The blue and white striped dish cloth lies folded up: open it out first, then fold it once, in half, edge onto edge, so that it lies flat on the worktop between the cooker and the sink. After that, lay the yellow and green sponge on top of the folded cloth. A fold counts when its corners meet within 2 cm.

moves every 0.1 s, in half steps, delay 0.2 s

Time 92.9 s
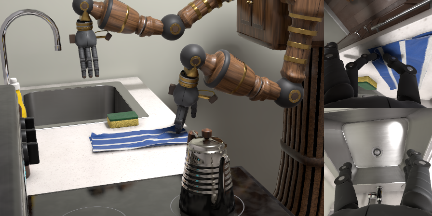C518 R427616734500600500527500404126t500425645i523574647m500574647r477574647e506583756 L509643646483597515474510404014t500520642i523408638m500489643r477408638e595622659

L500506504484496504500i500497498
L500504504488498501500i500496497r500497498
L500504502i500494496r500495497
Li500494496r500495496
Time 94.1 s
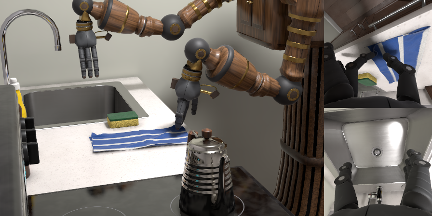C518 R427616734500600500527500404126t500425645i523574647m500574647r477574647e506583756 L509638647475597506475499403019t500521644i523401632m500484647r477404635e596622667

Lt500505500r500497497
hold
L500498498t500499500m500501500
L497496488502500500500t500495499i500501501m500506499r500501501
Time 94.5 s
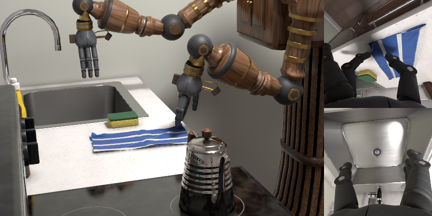C518 R427616734500600500527500404126t500425645i523574647m500574647r477574647e506583756 L509637647474596505475498403035t500527645i523398629m500475647r477398629e596622667

L493496479504500498500t500497500i500499500m500503500r500499500
L492502471t500496499i500501501m500505499r500501501
L493510473t500500501i500499500m500500501r500500499
L494516483502500498500t500501500m500499500
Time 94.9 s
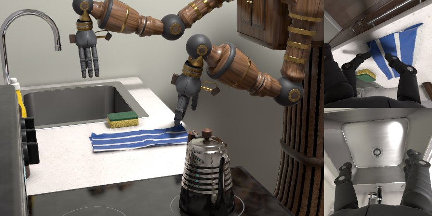C518 R427615735500600500527500404126t500425645i523574647m500574647r477574647e506583756 L509636645474596507475500403030t500525645i523398629m500477646r477398629e595622662

L498520496501500494500t500501500r500497497
L503518508m500499500
L504512518r500496496
L507508521r500496496
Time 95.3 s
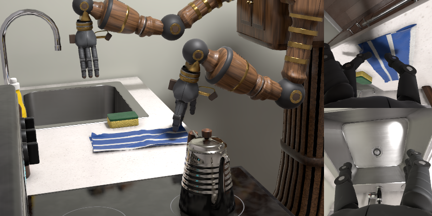C518 R427616734500600500527500404126t500425645i523574647m500574647r477574647e506583756 L507640640477597508475502403030t500525645i523397629m500477646r477401632e595622656

L507504521
L506504519501500496500
L504504520503500492500
L502504516
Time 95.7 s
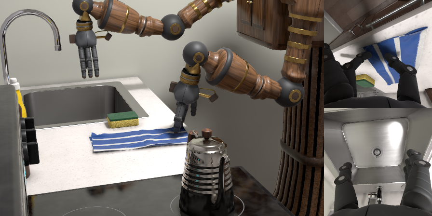C518 R427616734500600500527500404126t500425645i523574647m500574647r477574647e506583756 L508642645477597507475502403030t500525645i523397629m500477647r477401632e596622662

L503506510
L502506504
L502504502
hold
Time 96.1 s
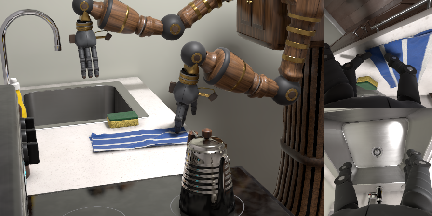C518 R427616734500600500527500404126t500425645i523574647m500574647r477574647e506583756 L509643648481598509475504403030t500525645i523397629m500477647r477401632e595622666

hold
hold
L500502500500502500500t500499500m500502499r500497497
L500502498t500495499i500503503m500509498r500498498
L500502496t500491498i500506505m500514496r500502501
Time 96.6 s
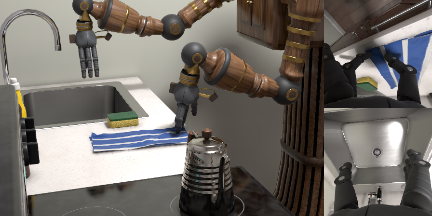C518 R427616734500600500527500404126t500425645i523574647m500574647r477574647e506583756 L509643648481598508475504403030t500525645i523397629m500477647r477401632e595622667

L500502496t500490497i500506505m500515495r500505504
Lt500490497i500506505m500512496r500506504
Lt500497500i500506505m500501501r500504503
Li500506505m500497503
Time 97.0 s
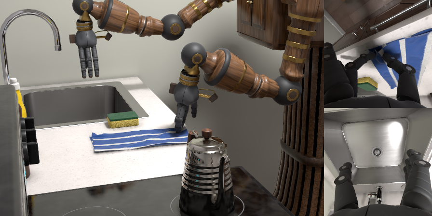C518 R427616734500600500527500404126t500425645i523574647m500574647r477574647e506583756 L509644647481598509474503403013t500519643i523402633m500489643r477405636e595622666

Lt500502502m500495503r500497498
Li500501500r500495496
Lt500500501i500498498r500495496
Lt500501501i500496497m500498501r500495496
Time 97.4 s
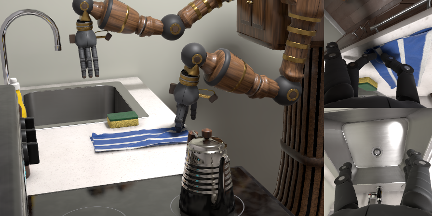C518 R427616734500600500527500404126t500425645i523574647m500574647r477574647e506583756 L509644647481598509474504403008t500515643i523408638m500490644r477411640e595622666

Li500493495r500493495
Li500492494m500498501r500492494
Li500494495r500493494
Li500496497r500495496
